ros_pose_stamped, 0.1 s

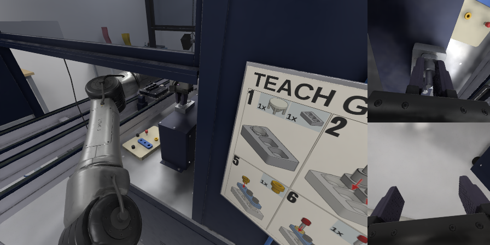R 221 -130 629, 0 0 -100, 0 100 0, 94. L 220 790 1046, 0 0 -100, -81 58 0, 18. Base. Head 85 33. Camera 168 89 1377, 7 84 -54, 100 -9 0
right_pose: {position: {x: 0.2212, y: -0.1300, z: 0.6287}, orientation: {x: 0.000, y: 1.000, z: 0.000, w: 0.000}}
right_gripper: {position: 0.0940}
left_pose: {position: {x: 0.2203, y: 0.7896, z: 1.0458}, orientation: {x: -0.458, y: 0.889, z: -0.002, w: 0.000}}
left_gripper: {position: 0.0185}
base: {forward: 0.0000, left: 0.0000, turn_left: 0.000}
head: {pan: 1.483, tilt: 0.575}

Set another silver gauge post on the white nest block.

right_pose: {position: {x: 0.2213, y: -0.1296, z: 0.6287}, orientation: {x: 0.000, y: 1.000, z: 0.000, w: 0.000}}
left_pose: {position: {x: 0.2209, y: 0.7902, z: 1.0431}, orientation: {x: -0.458, y: 0.889, z: -0.001, w: 0.001}}
left_gripper: {position: 0.0004}
